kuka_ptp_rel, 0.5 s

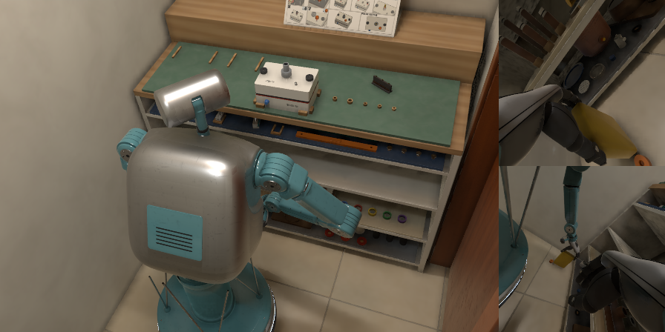R joints 34 48 -73 124 14 -37 7, 328 -69 414, 3 9 -100, 34 94 9, 26, tips 15 26 125, 21 67 125, 4 67 125. L joints 21 5 2 41 -8 5 4, 417 306 159, 3 14 -99, -100 5 -3, 96, tips 15 7 124, 20 -104 123, 4 -104 127. Torso joints 7. Base. Camera -687 -566 1984, 60 28 -74, 32 -94 -10

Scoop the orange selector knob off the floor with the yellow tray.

L: PTP_REL {A1 0.92, A2 -0.16, A3 0.31, A4 -1.80, A5 -0.14, A6 0.89, A7 -0.30}
L: GRIP(81.0)
